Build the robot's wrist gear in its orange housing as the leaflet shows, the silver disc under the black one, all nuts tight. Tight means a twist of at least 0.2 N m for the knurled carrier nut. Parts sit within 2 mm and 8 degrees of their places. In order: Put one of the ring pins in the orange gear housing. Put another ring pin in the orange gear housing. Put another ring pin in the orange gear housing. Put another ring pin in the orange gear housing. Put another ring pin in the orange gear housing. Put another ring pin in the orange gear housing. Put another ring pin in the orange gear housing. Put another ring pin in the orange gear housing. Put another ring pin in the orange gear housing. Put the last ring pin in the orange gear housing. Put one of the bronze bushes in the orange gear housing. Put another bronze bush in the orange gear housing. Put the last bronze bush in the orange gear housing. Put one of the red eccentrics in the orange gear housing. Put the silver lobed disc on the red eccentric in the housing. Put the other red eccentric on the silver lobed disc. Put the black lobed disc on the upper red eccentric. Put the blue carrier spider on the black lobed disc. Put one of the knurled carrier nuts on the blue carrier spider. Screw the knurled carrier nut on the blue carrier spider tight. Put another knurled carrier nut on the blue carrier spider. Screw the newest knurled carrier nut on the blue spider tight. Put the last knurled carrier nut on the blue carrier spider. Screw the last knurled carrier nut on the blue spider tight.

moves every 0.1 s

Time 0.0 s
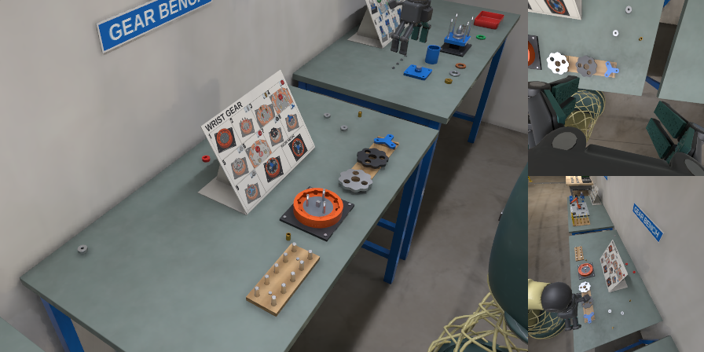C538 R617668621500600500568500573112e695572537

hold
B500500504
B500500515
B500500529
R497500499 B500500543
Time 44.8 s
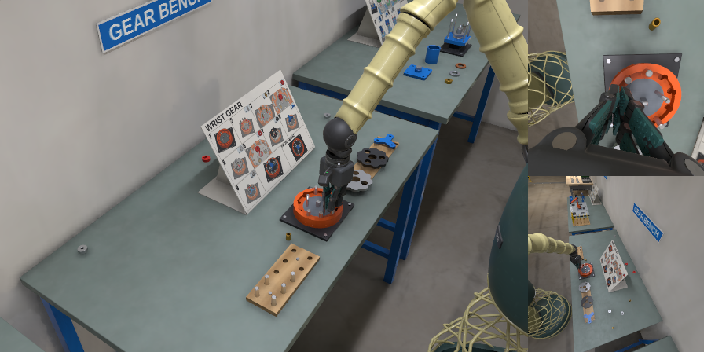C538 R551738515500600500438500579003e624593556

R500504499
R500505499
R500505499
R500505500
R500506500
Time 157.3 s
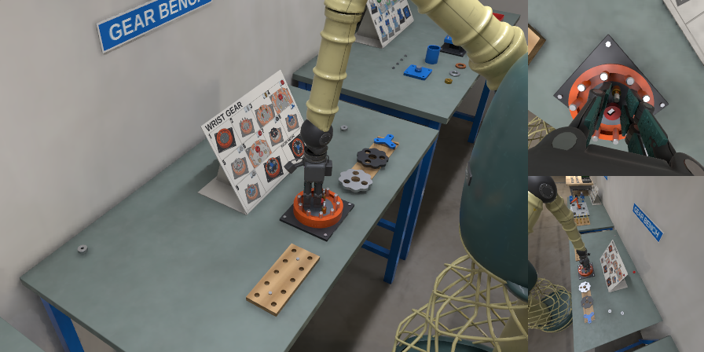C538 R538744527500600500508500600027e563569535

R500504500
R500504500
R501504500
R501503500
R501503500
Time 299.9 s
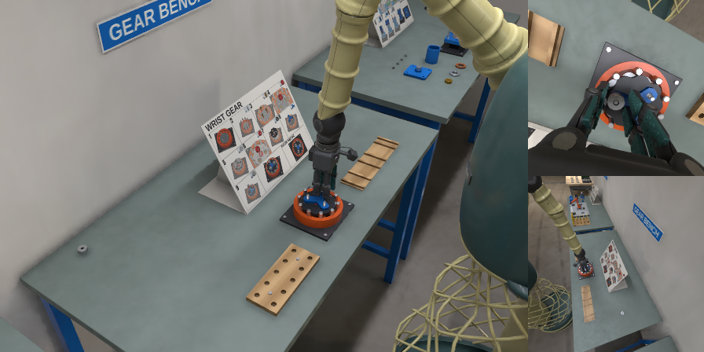C538 R547739533501600500456500410035e566564516

R500500499500482500500
R500500500500473500500
R500500500499470500500
R500500500499469500500
R501500500500469500500
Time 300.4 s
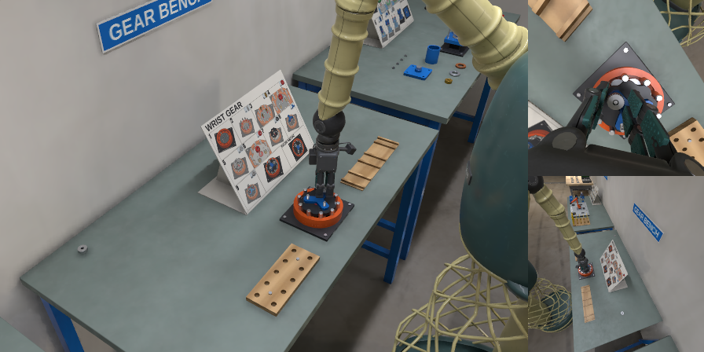C538 R547739533501600499501499400035e567563521

R500499500500470500500
R500499499499470499500
R500500500499470499500
R500500500500470500500
R500500500500470500500
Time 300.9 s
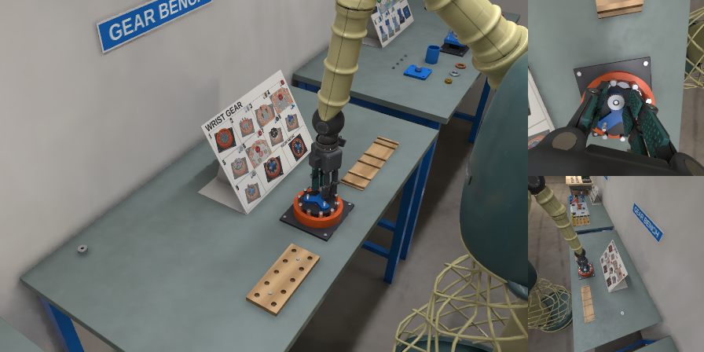C538 R547739533502600500556499417035e567563524

R500500500500470500500
R500500500499470500500
R500500499499470500500
R500500499499470500500
R500499499500470500500
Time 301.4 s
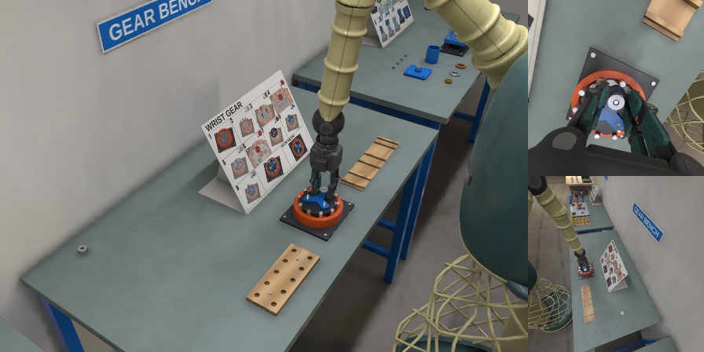C538 R547739533502600500592498461035e568563528

R500499500500470500500
R500500500500470500500
R501500501500469500500
R501500501499470499500
R500500500499470499500
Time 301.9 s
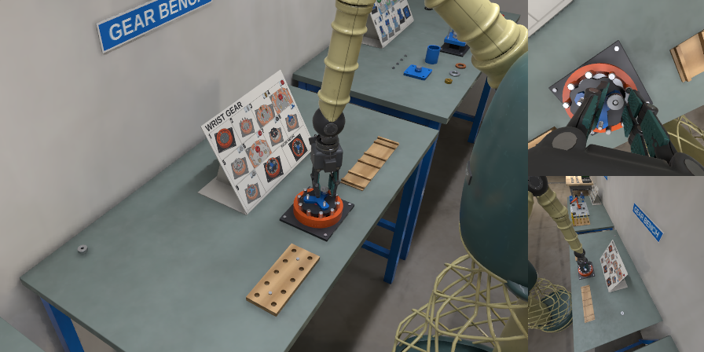C538 R547739533503600501598497519035e568563532

R500500500500470500500
R500500499500469500500
R500499499500470500500
R500499499499471500500
R500500500499470500500
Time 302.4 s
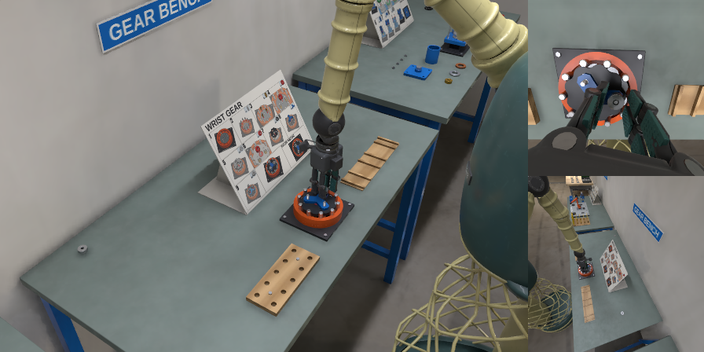C538 R547739532502600501572498569035e568563535

R500500500500470500500
R500500499500476500500
R500500499500488500500
hold
hold
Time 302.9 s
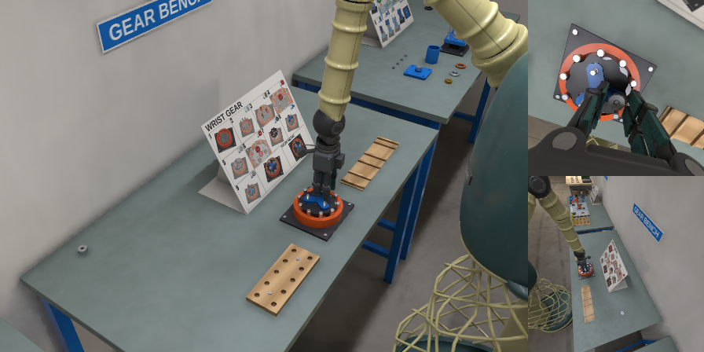C538 R547739532502600501544498590035e568563537

hold
R500499500
hold
hold
hold
R500500500500500500465
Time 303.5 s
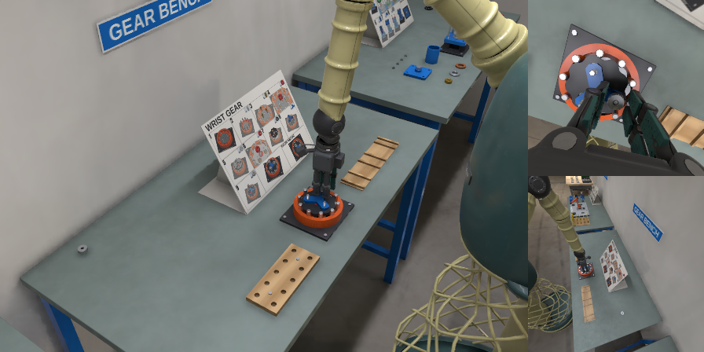C538 R547739533502600501545498590035e569563537

hold
hold
hold
hold
hold
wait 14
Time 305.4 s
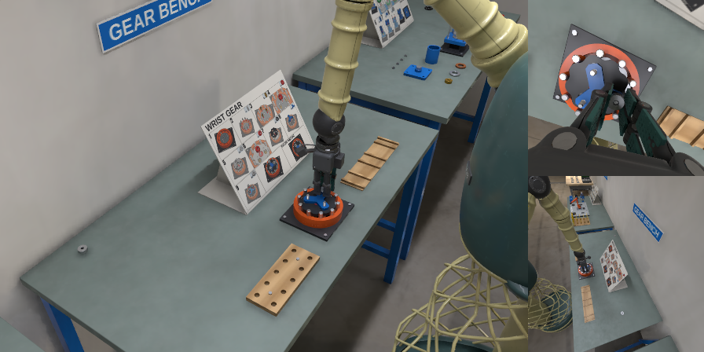C538 R547739533502600501545498590022e569563537

R500500500500506500500
R500500500500520500500
R500500500500530500500
R500500499501533500500
R500500499501534500500
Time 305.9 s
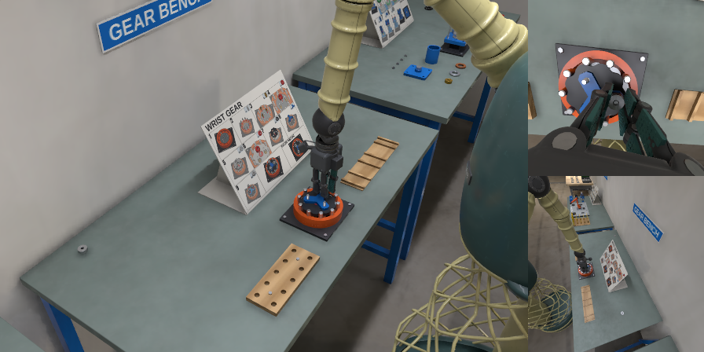C538 R547739533502600501575498566022e568563534

R500500499501534500500
R500500499501533500500
R500500499501533500500
R500500500501533500500
R500500500501533500500
